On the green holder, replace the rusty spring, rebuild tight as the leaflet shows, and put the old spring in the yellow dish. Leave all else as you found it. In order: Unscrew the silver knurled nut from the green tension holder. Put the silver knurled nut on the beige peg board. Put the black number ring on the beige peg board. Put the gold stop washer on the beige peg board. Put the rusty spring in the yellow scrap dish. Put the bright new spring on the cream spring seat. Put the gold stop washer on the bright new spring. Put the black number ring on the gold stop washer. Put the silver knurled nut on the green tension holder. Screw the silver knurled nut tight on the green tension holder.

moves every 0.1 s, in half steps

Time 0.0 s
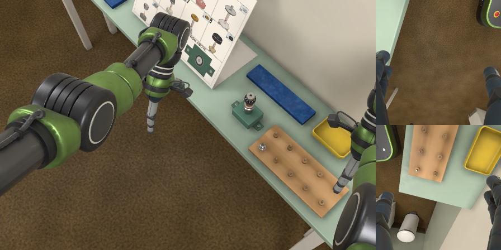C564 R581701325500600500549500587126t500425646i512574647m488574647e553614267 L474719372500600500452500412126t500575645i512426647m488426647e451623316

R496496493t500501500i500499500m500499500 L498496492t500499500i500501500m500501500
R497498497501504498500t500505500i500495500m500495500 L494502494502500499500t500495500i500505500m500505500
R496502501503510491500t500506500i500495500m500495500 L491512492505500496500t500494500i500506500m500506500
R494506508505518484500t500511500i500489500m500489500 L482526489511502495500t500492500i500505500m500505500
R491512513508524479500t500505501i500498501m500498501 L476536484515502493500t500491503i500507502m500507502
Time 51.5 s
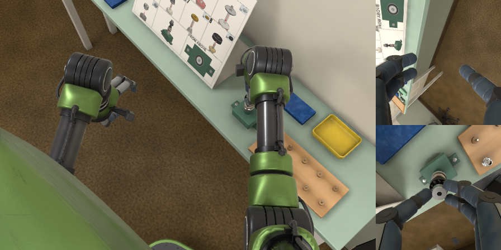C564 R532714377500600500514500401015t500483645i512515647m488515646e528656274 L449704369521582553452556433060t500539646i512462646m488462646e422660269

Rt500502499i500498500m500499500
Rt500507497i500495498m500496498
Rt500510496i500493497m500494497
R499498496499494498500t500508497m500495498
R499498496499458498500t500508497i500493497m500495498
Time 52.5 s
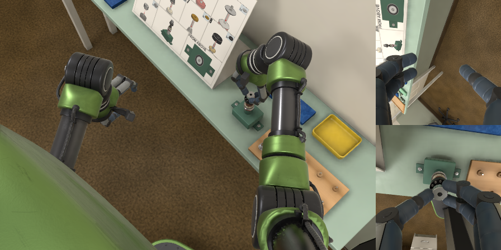C564 R531715377502600500584498446010t500486644i512514646m488513645e532652281 L449704369521582553452556433060t500539646i512462646m488462646e422660269

R499498496499360502500i500488495
R498498494499362502500
R501498496499366502500m500490496
R501496496499380502500t500510496i500491497m500493497
R499496496499416502500t500503499i500497499m500497499
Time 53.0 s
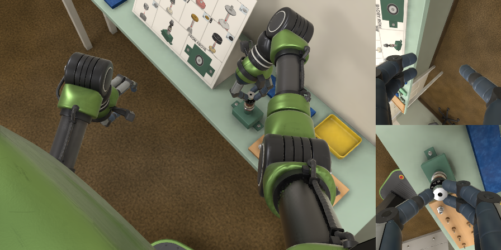C564 R531714377501600500592499539010t500486644i512514646m488513645e534641298 L449704369521582553452556433060t500539646i512462646m488462646e422660269

R499496496498462501500t500499500i500501500m500501500
R499498498500526500500t500498500i500502500m500502500
R500498500499578498500t500497500i500502500m500503500
R500500500502616499500t500496500i500504500m500504500 L499498496
R499498498502632499500i500503500
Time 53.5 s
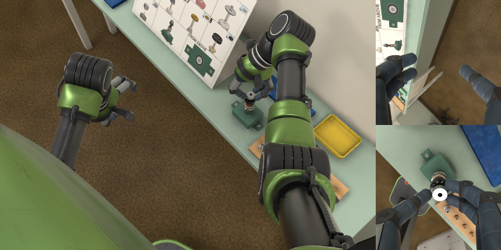C564 R531714377501600499600499505019t500482644i512518646m488518646e534643295 L449704369521582553452556433060t500539646i512462646m488462646e422660269

R498498499502638501500i500503500m500503500
R498498501502640501500t500498501i500502500m500503500
R500498500502640501500t500497501i500502500
R500498500504638499500t500501501i500496500m500497501
R502498499504634499500t500503501m500497501
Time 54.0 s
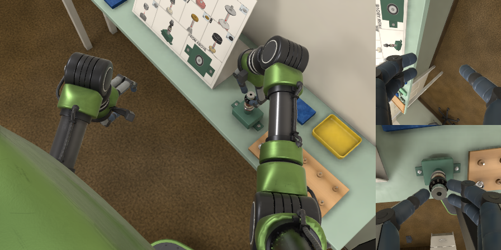C564 R531714377500600498555498417022t500480645i512519646m488519646e531653278 L449704369521582553452556433060t500539646i512462646m488462646e422660269

R500498500504620499500m500496500
R501498502504582499500t500505500i500496500m500495500
R500498500504534499500t500501500i500496500m500495500
R501500498501472498500t500503498i500499499m500498499
R499500496499420498500t500508497i500494498m500496498
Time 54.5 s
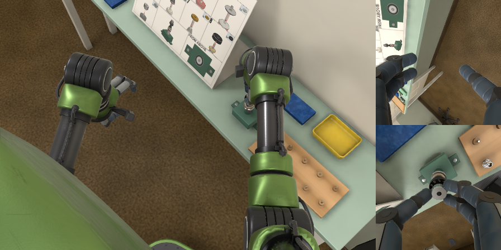C564 R531715377501600499525499403014t500483645i512515646m488514646e528656274 L449704369521582553452556433060t500539646i512462646m488462646e422660269

R499500498500386500500t500507497i500496498
R498498499501370502500t500508498i500495499
R499498496501362502500t500508497i500494498m500497499
R499496496501360502500t500510496i500492497m500495498
R499496496499360502500t500511495i500490496m500493497
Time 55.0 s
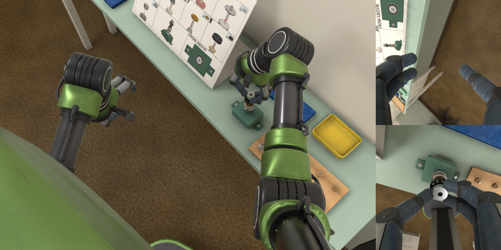C564 R531715377502600500594498465011t500486644i512515646m488513645e532651284 L449704369521582553452556433060t500539646i512462646m488462646e422660269

R499496498499362502500t500512495i500489496m500492497
R499496496499366502500t500513494i500488495m500491496
R499496496499378502500t500510496i500491497m500493497
R499496496497416503500t500503499i500497499m500498499
R499496496498462501500t500499500i500501500m500501500
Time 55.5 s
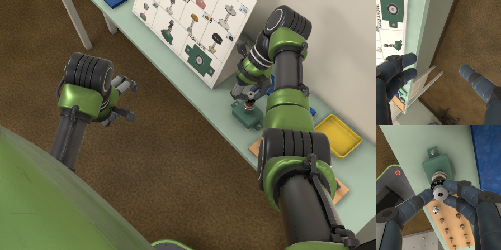C564 R531715377501600500589499546012t500486644i512515646m488513645e534639300 L449704369521582553452556433060t500539646i512462646m488462646e422660269

R499496498498524501500t500498500i500502500m500502500
R500498500500576500500t500497500i500503500m500503500
R500498500500614500500t500496500i500504500m500504500
R499498498500632500500
R499498496502638501500
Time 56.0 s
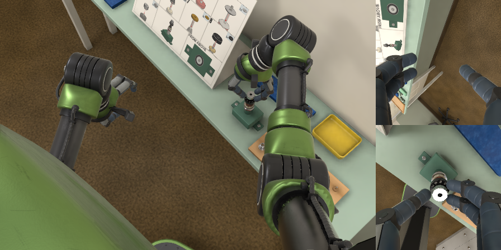C564 R531714377501600499599498484021t500481644i512520646m488518645e534646292 L449704369521582553452556433060t500539646i512462646m488462646e422660269

R499498498502638501500t500497501m500503501
R499498498502638501500t500497501i500501500m500503501
R500498500502638499500t500502501i500497500m500498501
R500498500504634499500i500496501
R501498502504620499500t500504500m500496500
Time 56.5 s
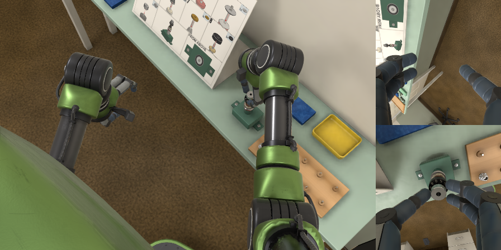C564 R531714377500600498538499408019t500481645i512518647m488518647e530655276 L449704369521582553452556433060t500539646i512462646m488462646e422660269

R499498502506582498500t500505500i500495500m500495500
R498498501504542499500i500495500m500495500
Rt500504498i500496498m500497499
Rt500508496i500491496m500495497
Rt500509496i500490496m500494497
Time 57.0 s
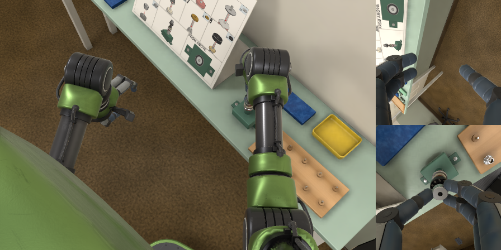C564 R531714377500600500512500401012t500485644i512516646m488513645e528656273 L449704369521582553452556433060t500539646i512462646m488462646e422660269

hold
R501498496499480498500t500509497i500489497
R501498496498442499500
R501496496498408501500i500489496
R501496498500388500500t500510496m500495499
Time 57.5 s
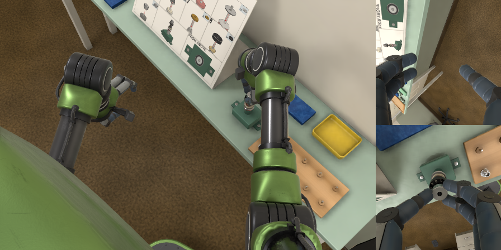C564 R531714377501600499545498411011t500485644i512515647m488512645e529655275 L449704369521582553452556433060t500539646i512462646m488462646e422660269

R501494498501382502500t500512495i500488495m500494498
R501492498501382502500t500514494i500487495m500493498
R499492498501402502500i500486494m500492497
R499494498501440502500
hold
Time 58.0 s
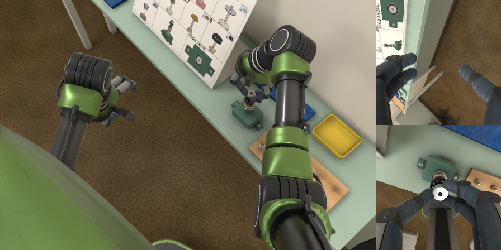C564 R531714377501600500592499460009t500486644i512515647m488511645e533650284 L449704369521582553452556433060t500539646i512462646m488462646e422660269

Rt500509497i500490496m500497499
hold
hold
R503482495
R508470491500502500500
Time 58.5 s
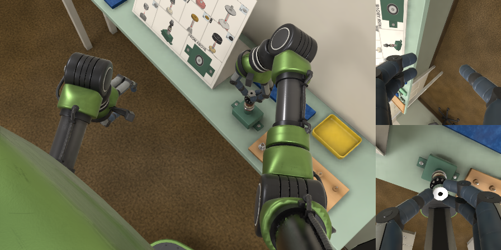C564 R531712377501600500592499461010t500486644i512515647m488512646e533650285 L449704369521582553452556433060t500539646i512462646m488462646e422660269

R521468479500512500500
R531478465500524500500
R546494452500534500500
R553506446500542500500
R553522446500544500500
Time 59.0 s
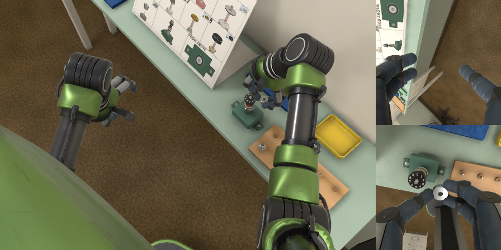C564 R540710369501600500582499443010t500486644i512515647m488512646e534654276 L449704369521582553452556433060t500539646i512462646m488462646e422660269

R546538451500546500500
R539554457500546500500
R534562460500546500500
R530562468500542500500
R524558476500536500500
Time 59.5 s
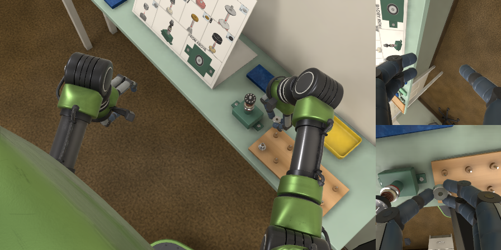C564 R548722361500600499559500419010t500486644i512515647m488512646e533659265 L449704369521582553452556433060t500539646i512462646m488462646e422660269

R516548485502524499500i500489496
R511544488502514499500
R506538492
R505536494
R501526498
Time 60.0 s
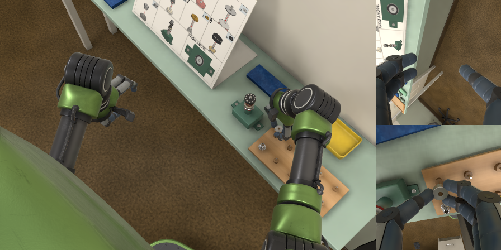C564 R550731359500600500552500414010t500486644i512515647m488512646e533659263 L449704369521582553452556433060t500539646i512462646m488462646e422660269

R501518498
hold
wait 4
R498498499
hold
hold
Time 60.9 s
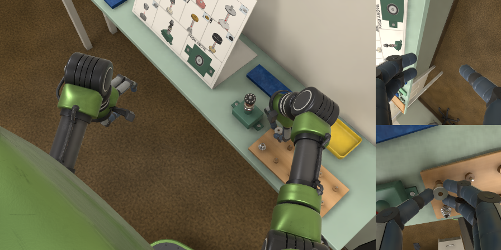C564 R550733359500600500552500415010t500486644i512515647m488512646e533659263 L449704369521582553452556433060t500539646i512462646m488462646e422660269

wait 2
R498502501
R498504501500502500500
R498506501
R498506499t500508497i500488495
R499504498
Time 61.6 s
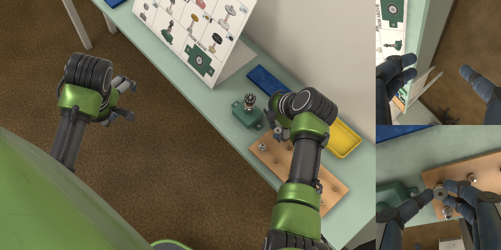C564 R549734360500600500551500414010t500486644i512515647m488512645e533659264 L449704369521582553452556433060t500539646i512462646m488462646e422660269

R499504498
R499504498
R499506498
R499508498
R499510498
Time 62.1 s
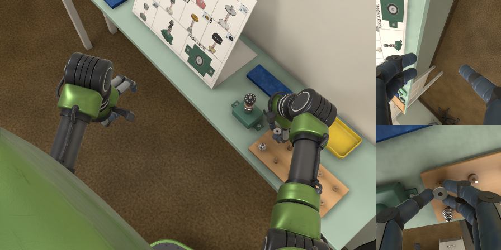C564 R549735359500600500551500414010t500486644i512515646m488512645e533659264 L449704369521582553452556433060t500539646i512462646m488462646e422660269

R499508498
R499506498
hold
hold
hold
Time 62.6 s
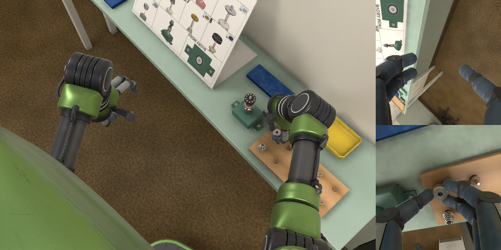C564 R549736359500600500551500414010t500486644i512515646m488512645e533659264 L449704369521582553452556433060t500539646i512462646m488462646e422660269

Rt500506497i500491496m500497499
R500498500500502500500t500502499i500497499m500499500
R500496500500500500500t500499500i500501500m500501500
R500492500t500498500i500502500m500502500
R499476498t500497500i500503500m500504500
R501460498t500496500i500504500m500505500
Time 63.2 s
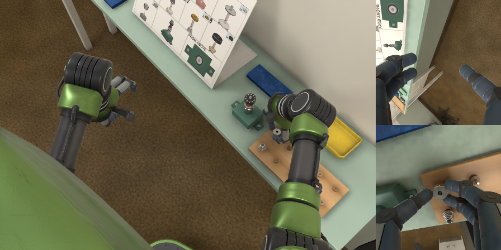C564 R549735360500600500551500414016t500483644i512518647m488514646e533659264 L449704369521582553452556433060t500539646i512462646m488462646e422660269

R501446496t500494501i500506500m500508501
R499440496i500504500
R498438499t500496501
R498436501
R500436500
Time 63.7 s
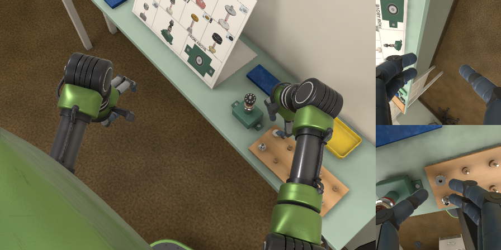C564 R549723360500600500551500414028t500477646i512523647m488522647e533659262 L449704369521582553452556433060t500539646i512462646m488462646e422660269

R500436500m500501500
R498438501
R490440509t500496500i500503500m500504500
R471452528498500499500t500495500i500504500m500505500
R448466549495500497500t500497500m500503500
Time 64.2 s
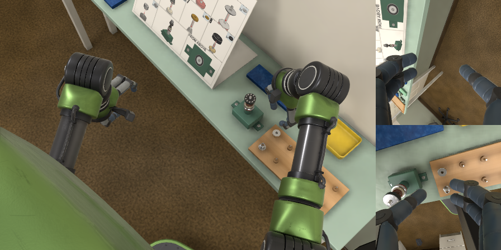C564 R548710361500600500551500414034t500474646i512525647m488525647e533659263 L449704369521582553452556433060t500539646i512462646m488462646e422660269

R425484571t500497500i500503500m500503500
R416496580495500497500
R425508569i500502500m500502500
R442516551497500497500
R468518526
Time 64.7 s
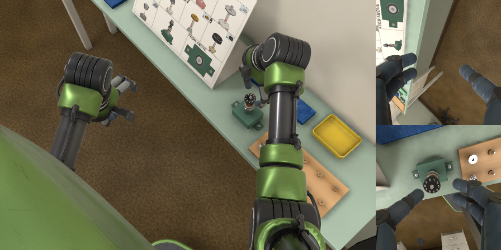C564 R533710376502600496551495414040t500471646i512528647m488528647e530654277 L449704369521582553452556433060t500539646i512462646m488462646e422660269

R486512510
hold
hold
hold
hold
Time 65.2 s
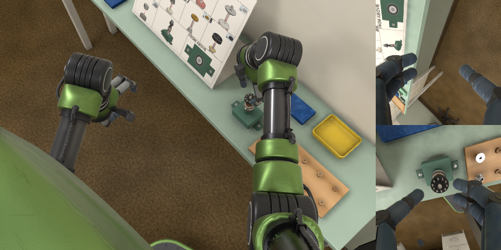C564 R531712378503600496551495414041t500471646i512529647m488528647e530653279 L449704369521582553452556433060t500539646i512462646m488462646e422660269

R501518496
R501534496
R501542496
R501536498
R501522498
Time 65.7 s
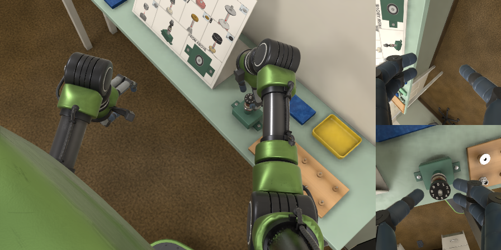C564 R531718378503600496551495414041t500471646i512529647m488528647e530653279 L449704369521582553452556433060t500539646i512462646m488462646e422660269

hold
hold
Rt500505500i500495500m500495500
Rt500513500i500487500m500488500
Rt500507500i500494500m500494500
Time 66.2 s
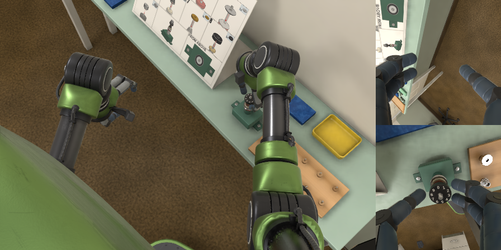C564 R531719378503600496551495414031t500476646i512524647m488524647e530653279 L449704369521582553452556433060t500539646i512462646m488462646e422660269

Rt500506498i500495499m500495499
Rt500511495i500491496m500490496
Rt500518493i500485495m500485495
Rt500517493i500485495m500486495
Rm500488496
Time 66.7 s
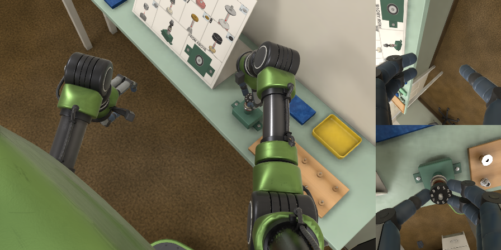C564 R531719378503600496551495414019t500482644i512520646m488516645e530653279 L449704369521582553452556433060t500539646i512462646m488462646e422660269

Rt500516494i500484495
Rm500491497
Ri500484494
hold
hold
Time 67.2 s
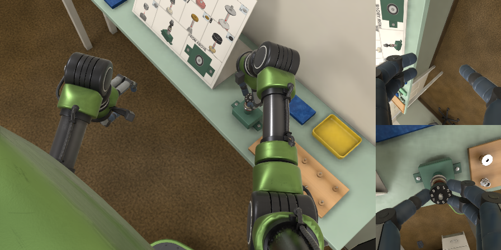C564 R531719378503600496551495414019t500482644i512520646m488517646e530653279 L449704369521582553452556433060t500539646i512462646m488462646e422660269

R499490498
R500478500
R499468498
R501462496m500488496
R507456489501502502500
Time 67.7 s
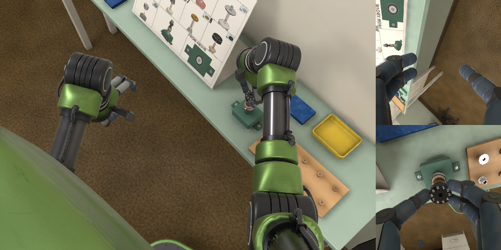C564 R531715378503600496551495414020t500482644i512519646m488519646e530654279 L449704369521582553452556433060t500539646i512462646m488462646e422660269

R517458480501504502500
R538472459501512502500
R559490440500518500500
R573516423500524500500
R579536417500528500500
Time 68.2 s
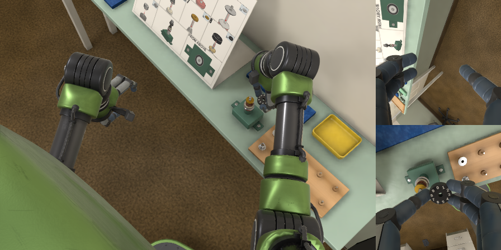C564 R540710369502600496543496410020t500482644i512519646m488519646e531657270 L449704369521582553452556433060t500539646i512462646m488462646e422660269

R579558417500530500500
R575568423500530500500
R567568431499528498500
R556564443499524498500
R538554459499516498500
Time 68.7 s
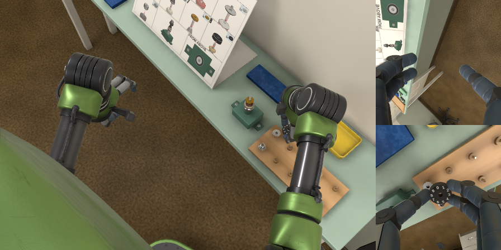C564 R556724354500600496523496403020t500482644i512519646m488519646e532661257 L449704369521582553452556433060t500539646i512462646m488462646e422660269

R521546473
R510540484500504500500
R504538493
R503528497
R502516499
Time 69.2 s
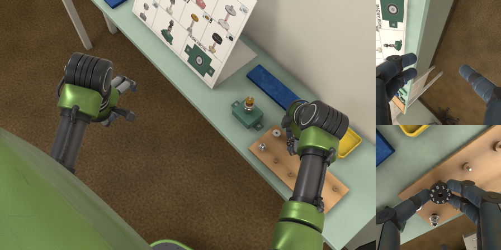C564 R559733350500600495519496402020t500482644i512519646m488519646e532661256 L449704369521582553452556433060t500539646i512462646m488462646e422660269

R499506498
hold
hold
hold
R499500498
R499502496
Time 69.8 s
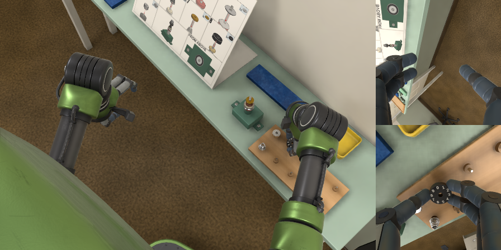C564 R559734350500600496519496402020t500482644i512519646m488519646e532661256 L449704369521582553452556433060t500539646i512462646m488462646e422660269

R498504494
R498506494
R499508496
R499508498
R499508498
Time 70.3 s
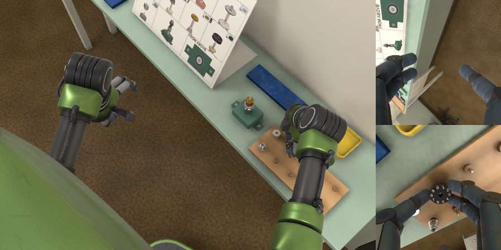C564 R559735350500600496519496402020t500482644i512519646m488519646e532661256 L449704369521582553452556433060t500539646i512462646m488462646e422660269

R499508498
R499510496
R499510496
R499508496
hold
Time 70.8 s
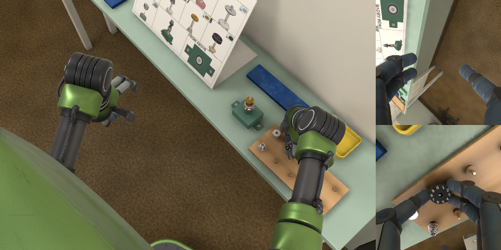C564 R558738349500600496519496402020t500482644i512519646m488519646e532661256 L449704369521582553452556433060t500539646i512462646m488462646e422660269

hold
hold
Rt500512496i500488496m500490497
R500498500499502498500t500504499i500496499m500496499
Rt500499500i500501500m500501500
R499492498500500500500t500498500i500502500m500502500
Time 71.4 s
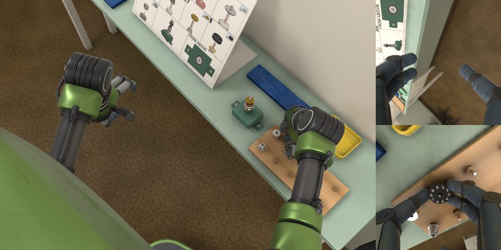C564 R559738350501600495518495402022t500480645i512520646m488519646e532661256 L449704369521582553452556433060t500539646i512462646m488462646e422660269

R499478496t500497500i500503500m500503500
R497462497t500497500i500504500m500504500
R494450502502498499500t500494500i500506500m500507500
R490444507t500496500i500503500m500504500
R477436522500490500500
